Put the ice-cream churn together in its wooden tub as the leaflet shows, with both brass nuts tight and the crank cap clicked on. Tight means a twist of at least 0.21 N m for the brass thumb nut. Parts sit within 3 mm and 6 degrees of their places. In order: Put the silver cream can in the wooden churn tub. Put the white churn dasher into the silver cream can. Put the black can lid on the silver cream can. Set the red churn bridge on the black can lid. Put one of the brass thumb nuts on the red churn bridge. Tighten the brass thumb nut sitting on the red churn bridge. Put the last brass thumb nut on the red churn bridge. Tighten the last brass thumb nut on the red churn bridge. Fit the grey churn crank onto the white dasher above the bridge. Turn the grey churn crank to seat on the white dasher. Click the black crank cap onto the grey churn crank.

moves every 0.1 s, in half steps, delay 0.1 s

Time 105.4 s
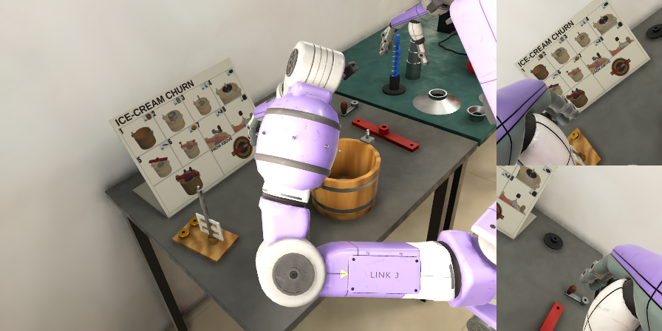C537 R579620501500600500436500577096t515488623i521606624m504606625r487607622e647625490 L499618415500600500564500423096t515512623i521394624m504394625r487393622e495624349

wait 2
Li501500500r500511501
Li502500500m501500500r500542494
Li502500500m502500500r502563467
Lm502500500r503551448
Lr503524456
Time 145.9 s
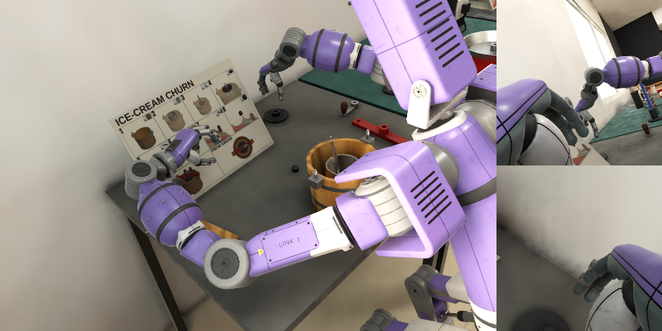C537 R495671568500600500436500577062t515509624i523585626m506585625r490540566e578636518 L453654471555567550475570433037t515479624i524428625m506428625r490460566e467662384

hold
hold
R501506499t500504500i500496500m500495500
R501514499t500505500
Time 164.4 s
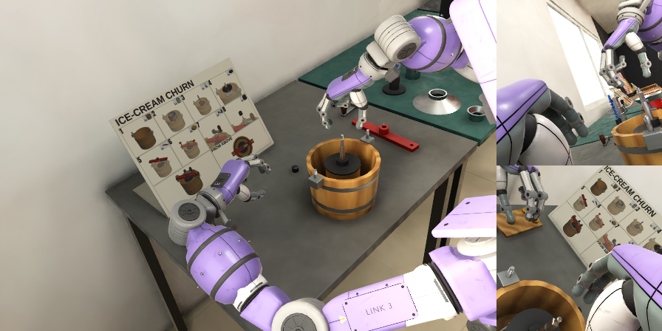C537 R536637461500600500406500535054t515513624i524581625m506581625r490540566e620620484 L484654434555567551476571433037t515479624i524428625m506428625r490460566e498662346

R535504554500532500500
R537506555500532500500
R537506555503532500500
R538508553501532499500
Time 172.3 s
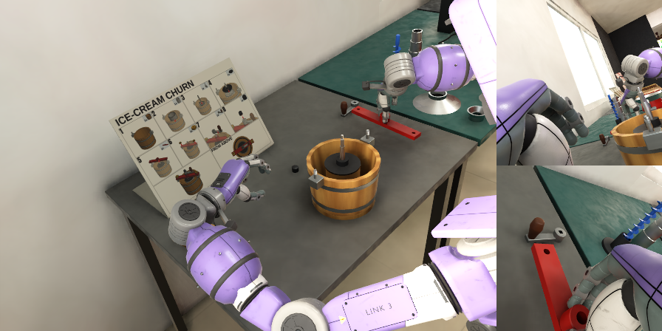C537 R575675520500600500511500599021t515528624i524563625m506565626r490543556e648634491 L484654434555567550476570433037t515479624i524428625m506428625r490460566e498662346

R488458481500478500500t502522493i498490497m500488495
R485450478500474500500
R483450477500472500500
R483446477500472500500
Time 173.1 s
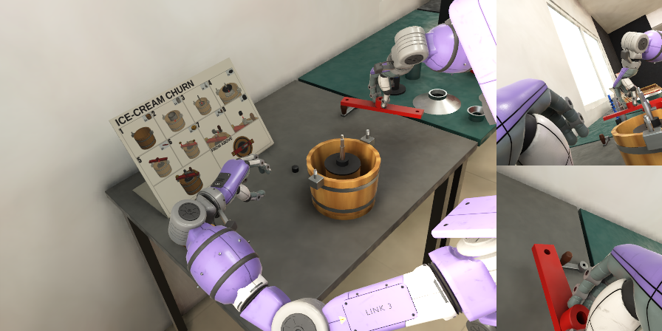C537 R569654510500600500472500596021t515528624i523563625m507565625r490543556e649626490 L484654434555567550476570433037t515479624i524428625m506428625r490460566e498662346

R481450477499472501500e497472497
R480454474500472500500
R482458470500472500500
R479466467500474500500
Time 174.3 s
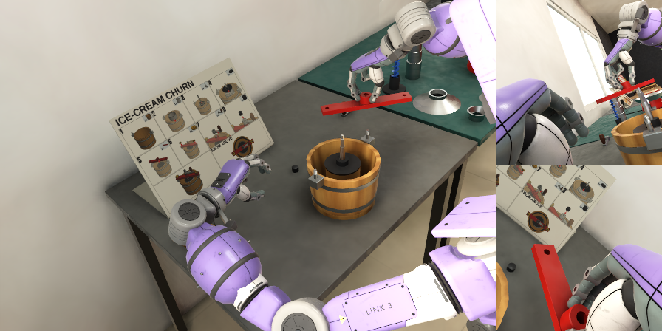C537 R552638486501600502421499562021t515528624i523563625m507565625r490543556e639619489 L484654434555567550476570433037t515479624i524428625m506428625r490460566e498662346

R469490450501472499500
R468490452501472499500
R468490455500474500500
R468490455501472501500
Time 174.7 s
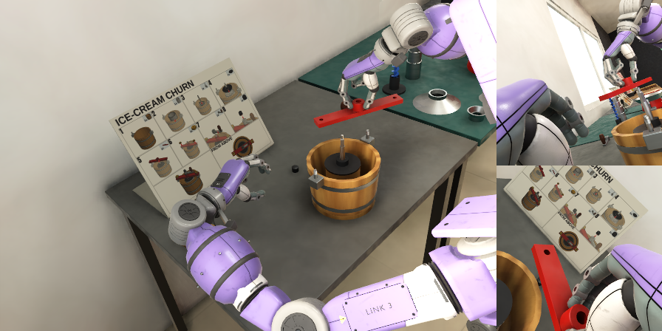C537 R544637475501600503409499542021t515528624i523563625m507565625r490543556e632618487 L484654434555567550476570433037t515479624i524428625m506428625r490460566e498662346

R470492453501472501500
R469492450501472501500
R470490453500472500500
R470490453500472500500
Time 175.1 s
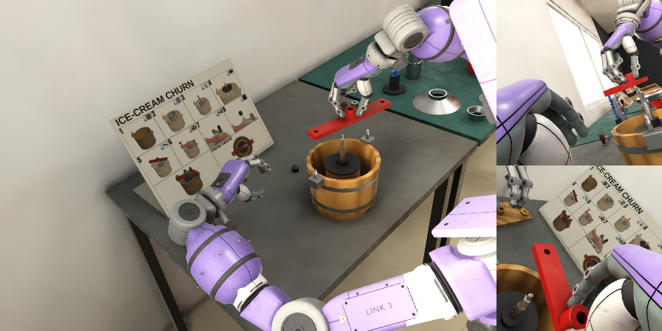C537 R539635466500600504403499524021t515528624i523563625m507565625r490543556e626618486 L484654434555567550476570433037t515479624i524428625m506428625r490460566e498662346

R469492450501472501500
R475500459501478501500
R483510474500486500500
R491512486500492500500
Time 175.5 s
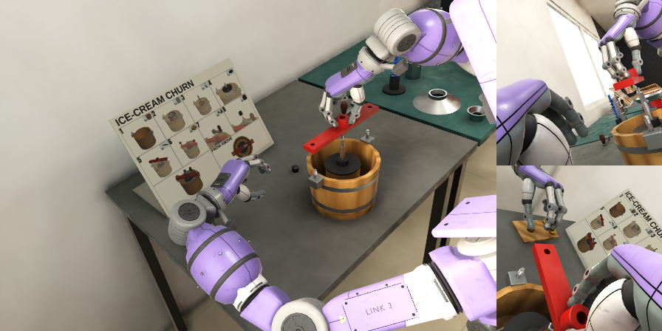C537 R533636457499600505400499508021t515528624i523563625m507565625r490543556e620618484 L484654434555567550476570433037t515479624i524428625m506428625r490460566e498662346

hold
hold
hold
hold
R501498499
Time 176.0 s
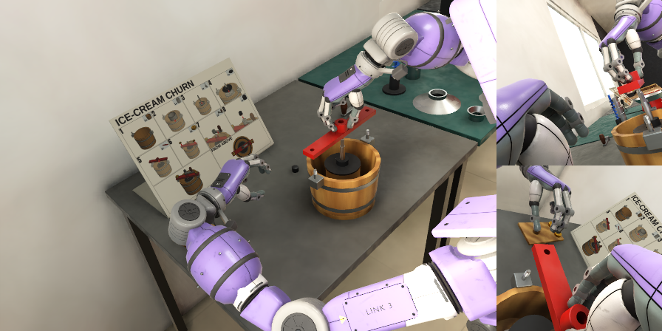C537 R533636457499600505400498507021t515528624i523563625m507565625r490543556e619619484 L484654434555567550476570433037t515479624i524428625m506428625r490460566e498662346

R501500496497498500500
R501500496496498499500
R501500499
R501502499499500499500
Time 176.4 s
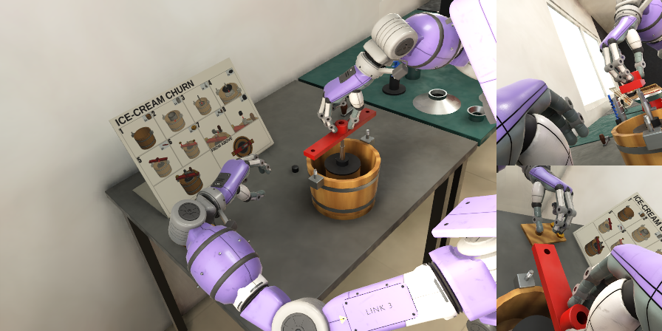C537 R533637456499600503400499506021t515528624i523563625m507565625r490543556e619619484 L484654434555567550476570433037t515479624i524428625m506428625r490460566e498662346

R501506499
R501510499
R501512499t501522493i499490497m499488496
R500512500
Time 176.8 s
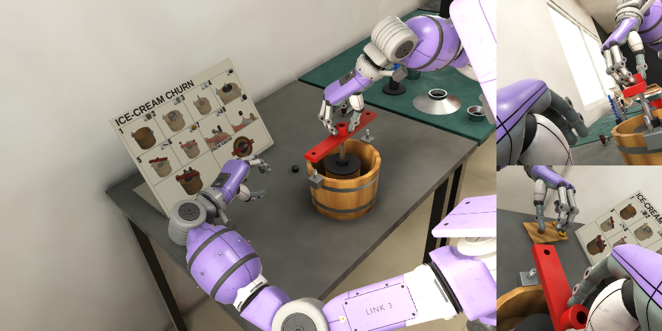C537 R533639456500600502400499506021t515528624i524563625m506565626r490543556e619620484 L484654434555567550476570433037t515479624i524428625m506428625r490460566e498662346

R500512500
R500512500t501520494m500488495
R500510500
R500510500
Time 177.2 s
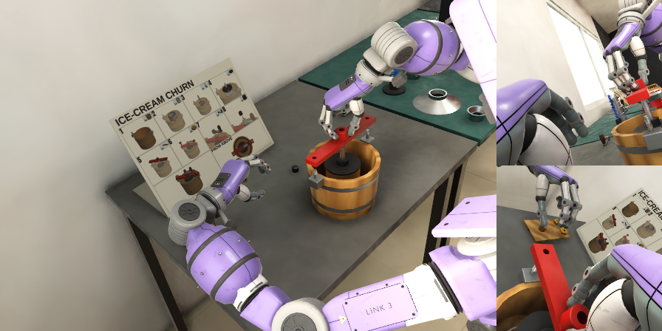C537 R533642456500600502400499506021t514528624i524563625m506565626r490543556e620622485 L484654434555567550476570433037t515479624i524428625m506428625r490460566e498662346

R501510499t502519494i498492497m500489495
R503510500
R501512501t502518495e506502503
R500512500t502520494e506502503
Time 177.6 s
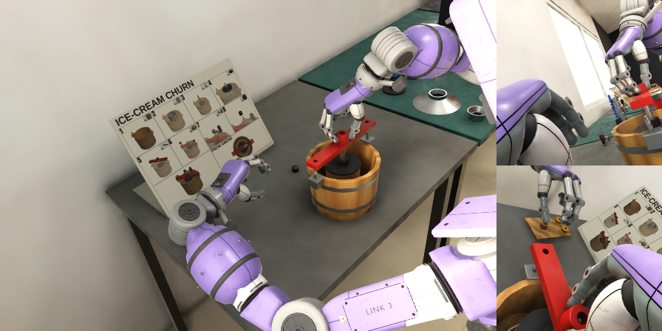C537 R533645456500600502400500506021t514528624i524563625m507565626r490543556e621623485 L484654434555567550476570433037t515479624i524428625m506428625r490460566e498662346

R500508497t502521493i499491497m499488495e506502503
R501506499t502522493
hold
R500500500t502523492i498490497
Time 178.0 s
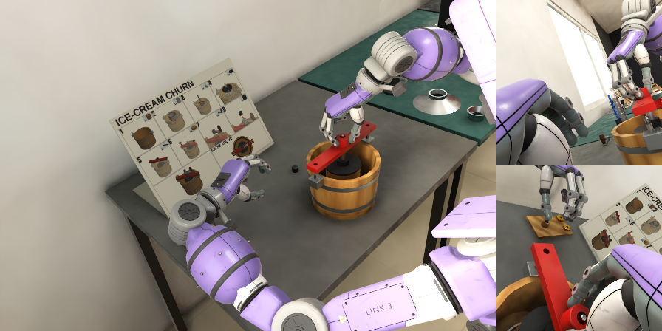C537 R534646456500600502400499506021t514528624i524563625m506565626r490543556e621624486 L484654434555567550476570433037t515479624i524428625m506428625r490460566e498662346

hold
hold
hold
hold
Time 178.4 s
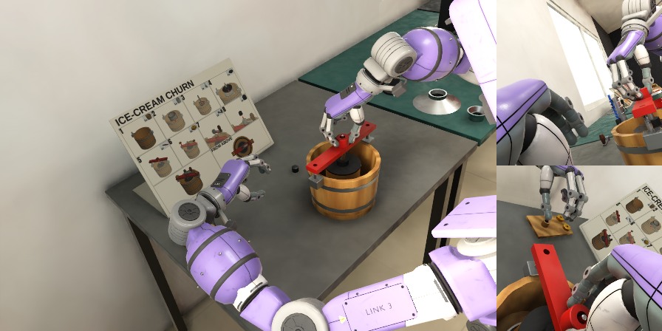C537 R533647456500600502400499506021t514528624i524563625m506565626r490543556e621624486 L484654434555567550476570433037t515479624i524428625m506428625r490460566e498662346

Rt502521493
R501500499501502499500
hold
R501500499503502500500
R500500500
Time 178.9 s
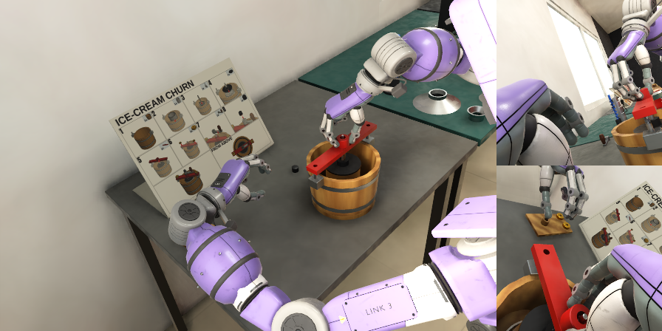C537 R534647456500600504400500507021t514528624i524563625m506565626r490543556e621623485 L484654434555567550476570433037t515479624i524428625m506428625r490460566e498662346

R500502500t502520494i498491497
R499506499
R500506500
R500506500
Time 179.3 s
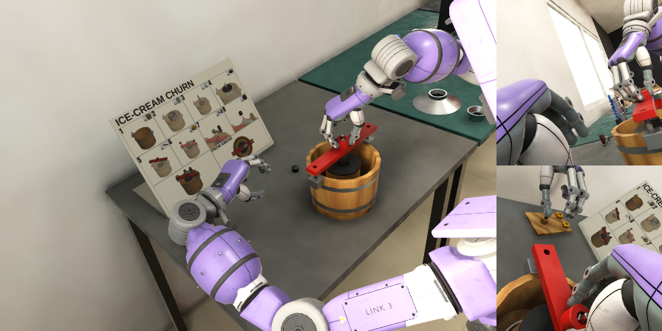C537 R533648455500600504400500507021t515528624i524563625m506565626r490543556e621624486 L484654434555567550476570433037t515479624i524428625m506428625r490460566e498662346

R500506500
R500506500
R500504500
R500504500
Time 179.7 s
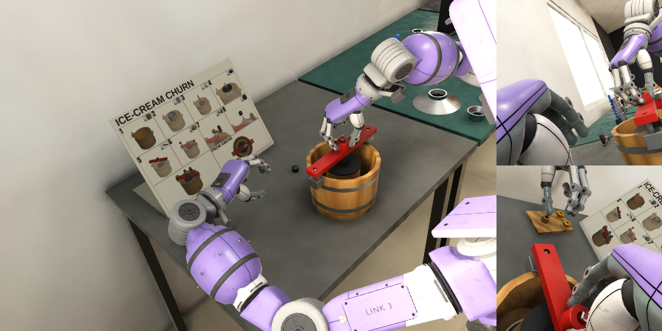C537 R533650456500600504400500507021t515528624i524563625m506565626r490543556e621625486 L484654434555567550476570433037t515479624i524428625m506428625r490460566e498662346

R501502499
hold
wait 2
R500500500
R500502500
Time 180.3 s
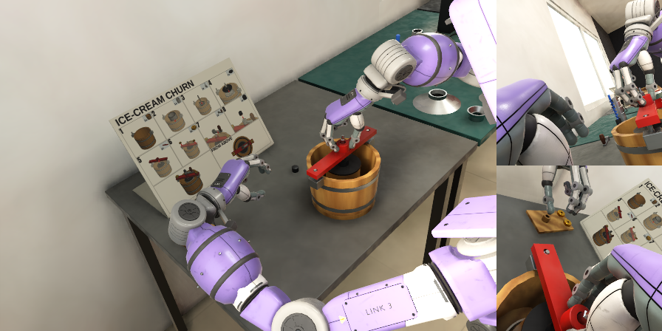C537 R534650455500600504400500507021t514528624i524563625m506565626r490543556e621625486 L484654434555567550476570433037t515479624i524428625m506428625r490460566e498662346

R500504500
R500506500
R500508500
R500508500
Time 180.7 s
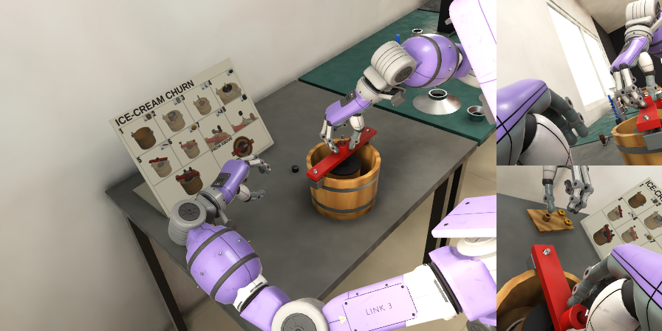C537 R534652455500600504400500507021t514528624i524563625m506565626r490543556e621626486 L484654434555567550476570433037t515479624i524428625m506428625r490460566e498662346

R500506500
R500506500
R499506499
R500504497
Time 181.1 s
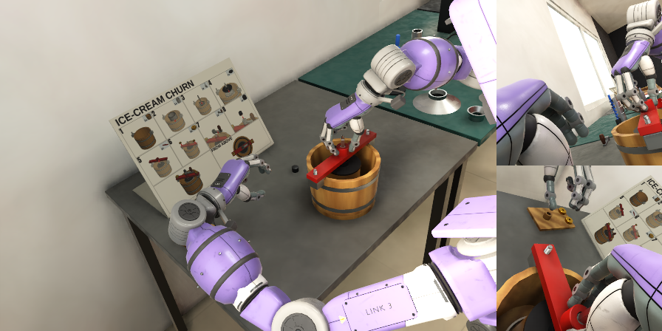C537 R533653456500600504400500507021t514528624i524563625m506565626r490543556e621627486 L484654434555567550476570433037t515479624i524428625m506428625r490460566e498662346

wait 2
Rt502516495i499493498m500491497
R500498500t501506499i500498499m500497499
Rt500499500i500501500m500501500
Rt500499500i500501500m500501500
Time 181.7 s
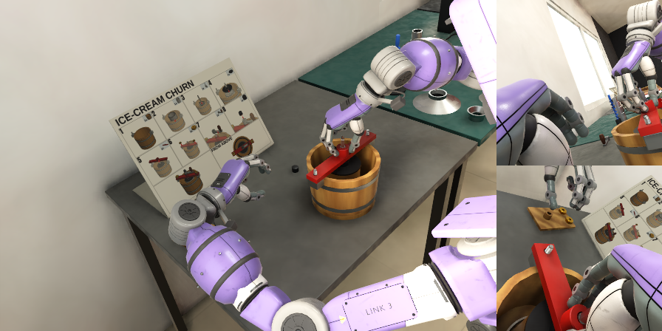C537 R533653455500600504400500507025t514526624i524565625m506567626r490543556e621627486 L484654434555567550476570433037t515479624i524428625m506428625r490460566e498662346

Rt500498500i500502500m500502500
Rt500498500i500502500m500502500
Rt500495500i500506500m500506499r500499502
Rt500490500i500511500m500510499r500499505
Rt501492500i500510500r500497506
Rm501505500r500498507
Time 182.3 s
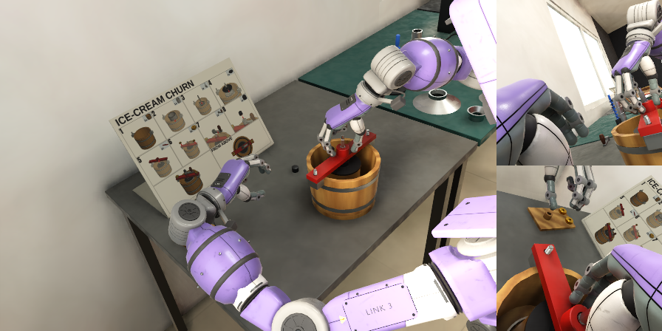C537 R533653455500600504400500507043t514517624i524575625m506576625r490541560e621627486 L484654434555567550476570433037t515479624i524428625m506428625r490460566e498662346

hold
Rr500500503
R501498501r500500502 Lt500503500i500496500m500496500
R501488501 L494498500499494501500t500505500i500494500m500494500
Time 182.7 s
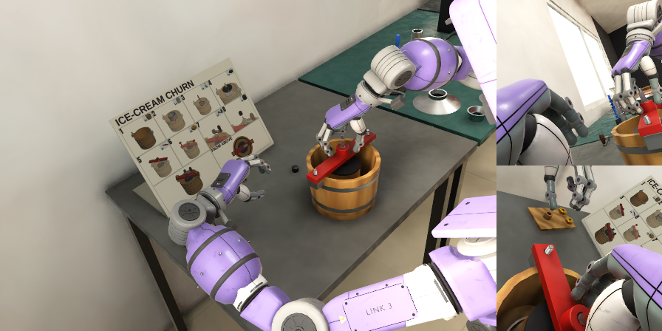C537 R533653455500600504400500507047t515516624i524577625m507578625r490540565e621627486 L484654434555567550476570433038t515480624i524427625m506427625r490460566e498662346

R499472501 L489498501494488503500
R499454501 L485498502492482506500
R501442501 L480500504489476509500
R503436503500502500500 L476498505488474508500
